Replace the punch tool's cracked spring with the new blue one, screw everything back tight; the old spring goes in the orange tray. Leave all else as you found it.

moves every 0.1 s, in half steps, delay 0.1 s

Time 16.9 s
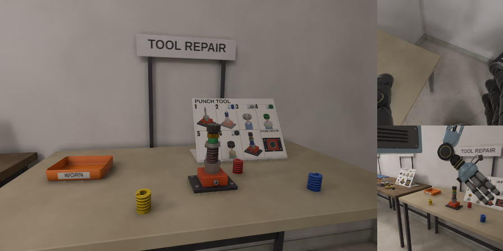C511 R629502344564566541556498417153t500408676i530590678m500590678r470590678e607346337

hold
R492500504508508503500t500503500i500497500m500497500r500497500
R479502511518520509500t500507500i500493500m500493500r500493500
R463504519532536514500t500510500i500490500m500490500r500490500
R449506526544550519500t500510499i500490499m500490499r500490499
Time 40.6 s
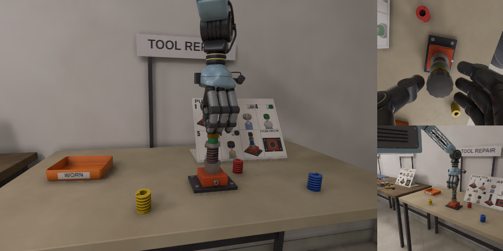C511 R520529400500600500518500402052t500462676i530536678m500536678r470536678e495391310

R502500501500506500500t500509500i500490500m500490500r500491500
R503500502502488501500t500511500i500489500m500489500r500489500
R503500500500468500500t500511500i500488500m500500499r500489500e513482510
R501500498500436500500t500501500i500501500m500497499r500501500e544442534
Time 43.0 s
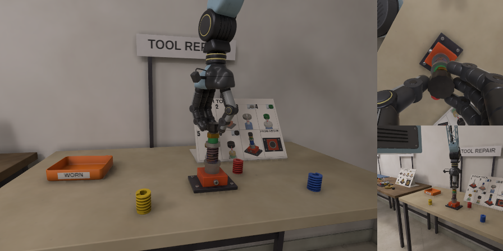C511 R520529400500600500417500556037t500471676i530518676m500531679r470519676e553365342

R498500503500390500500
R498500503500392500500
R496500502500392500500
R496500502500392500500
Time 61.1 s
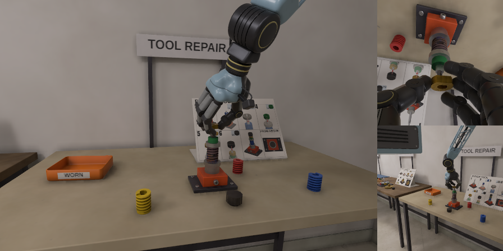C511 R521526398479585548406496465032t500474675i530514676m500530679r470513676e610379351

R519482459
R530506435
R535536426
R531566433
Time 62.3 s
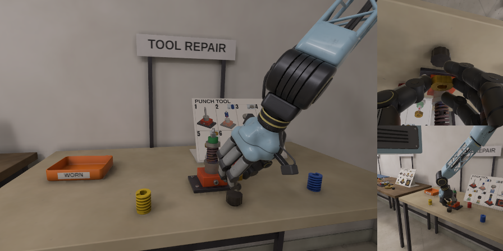C511 R533560371479585548406496466032t500474675i530514676m500530679r470513676e624415353

R500502500
hold
Rt500508498m500487496
R500506497
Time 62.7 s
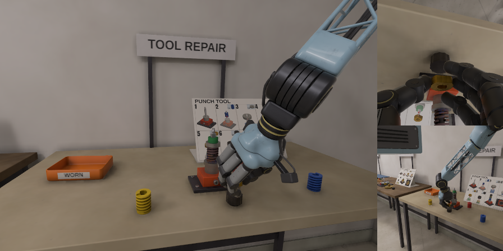C511 R533561370479585548406496466032t500474675i530514676m500530679r470513676e624416353

R501518493
R501526493
R501524496
R501518496
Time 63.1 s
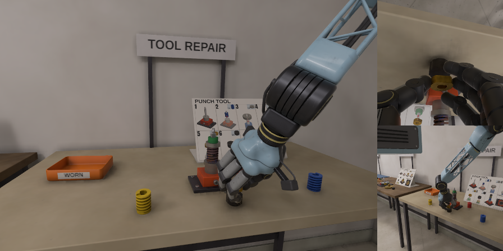C511 R533566369479585548406496466032t500474675i530514676m500529679r470513676e623420353

R501516498
R500512500
hold
hold
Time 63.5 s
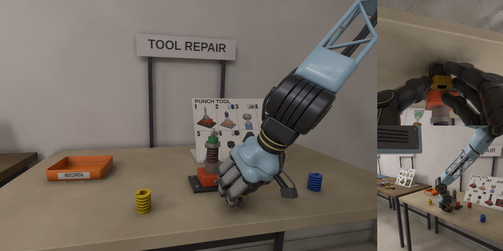C511 R533568369479585548406496466032t500474675i530514676m500529679r470513676e623422353

R500500500500502500500t500506499m500490498
Rt500502499m500497499
R502500501t500499500m500501500
R502496501i500501500r500501500
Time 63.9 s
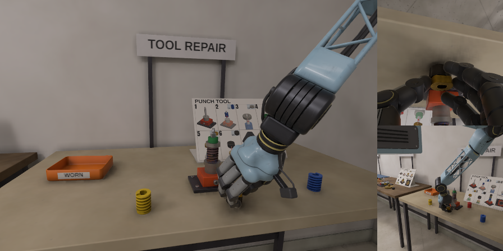C511 R533568369480585548406496466034t500473676i530514676m500531679r470513676e623422353

R500482503t500499500i500502500r500502500
R498462506i500501500r500501500
R491442518t500498500i500502500m500501500r500502500
R483430532t500495500i500509501m500504500r500509501
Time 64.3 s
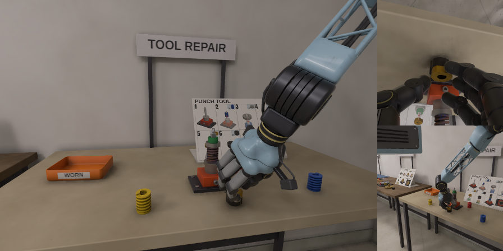C511 R533561371479585548406496466036t500472676i530515677m500531679r470514676e623416353

R477424546t500491500i500517501m500507499r500517501
R474424550498498499500t500489500i500518501m500509499r500519501
R474428550t500488500i500517501m500510499r500517501
R477436543t500488500i500513500m500510499r500514500
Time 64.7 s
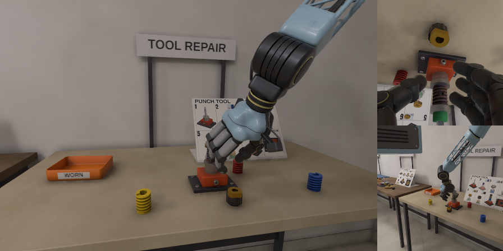C511 R528545381480586548406497466055t500462676i530534678m500540678r470533678e618398354

R483452532t500492500m500506500r500509500
R487466523t500497500m500502500r500505500
R493482512i500502500m500499500
Rm500498500
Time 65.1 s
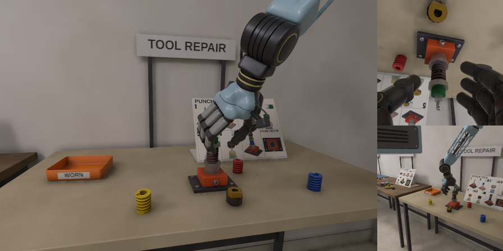C511 R525537386480586547406497466067t500455676i530542678m500545678r470542678e615390353

R500500500m500497500
hold
R499502502
R495508519
R490516535
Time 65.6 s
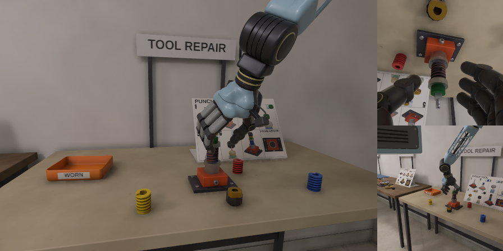C511 R524538388480586547406497466065t500455676i530542678m500543678r470542678e614391353

R487520546
R485520546t500502500i500499500m500498500r500499500
R488516539t500501500i500500501m500499500r500500501
R491514528t500504500i500498500m500498500r500498500
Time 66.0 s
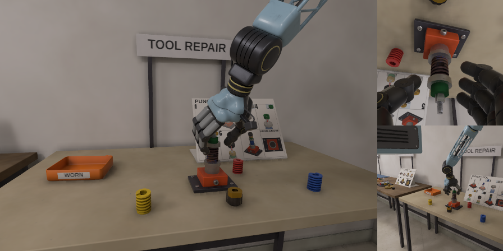C511 R521542397480586547406497466063t500456676i530542678m500542678r470542678e609394355

R496508515t500501500i500499500r500499500
Rt500502500
Rt500506499i500496500m500496500r500496500
Rt500503500i500497500m500497500r500497500
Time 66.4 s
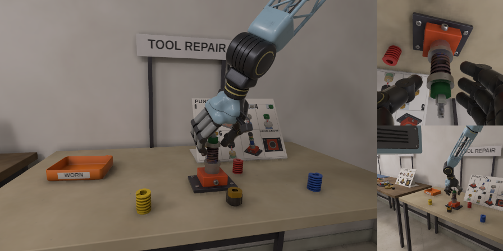C511 R521543399480586547406497466059t500459676i530541678m500540678r470540678e608395355

Rt500505500i500494500m500494500r500494500
Rt500507500i500492500m500492500r500492500
Rt500510500i500490500m500490500r500490500
Rt500511500i500489500m500489500r500489500
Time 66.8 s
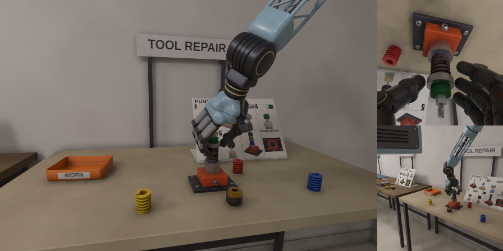C511 R521543399480586547406497466044t500466676i530532678m500533678r470532678e608395355

Rt500511500i500488500m500499500r500488500
Rt500501500i500500499m500498499r500501500
Rt500505498i500501499m500494498r500501499
Rt500508497i500501499m500490498r500501499
